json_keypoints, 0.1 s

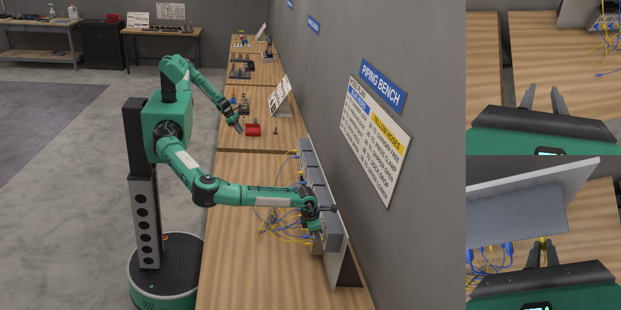R 727 -573 233, 36 0 -93, -1 -100 0, 13. L 425 415 218, 58 -20 -79, -33 -94 0, 33. Base. Camera 367 -1590 1184, 1 87 -50, 100 1 3
{"right": {"points": [683.6, -573.1, 344.9, 727.3, -557.1, 233.1, 726.9, -589.9, 233.0]}, "left": {"points": [355.8, 439.1, 312.3, 416.6, 389.7, 217.6, 434.1, 439.5, 217.6]}, "base": [0.0, 0.0, 0.000]}

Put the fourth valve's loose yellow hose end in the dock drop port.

{"right": {"points": [691.5, -572.6, 344.4, 736.5, -563.0, 233.1, 736.2, -583.5, 233.1]}, "left": {"points": [357.3, 438.8, 312.0, 417.9, 389.3, 217.3, 435.5, 439.1, 217.2]}, "base": [0.2, -0.1, 0.000]}
